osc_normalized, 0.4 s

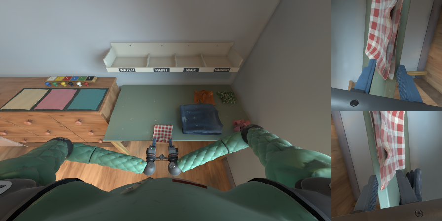R 478 -35 769, 95 10 -28, 27 9 96, 32. L 479 89 769, 96 -10 -28, -27 10 -96, 36. Base. Head 0 52. Camera 135 1 1621, 61 0 -79, 0 -100 0

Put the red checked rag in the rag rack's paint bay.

[0.009, 0.001, 0.004, -0.002, 0.004, -0.002, 0.74, 0.006, 0.003, 0.008, -0.003, -0.005, 0.004, 0.71, 0.000, 0.000, 0.000, 0.000, 0.000]
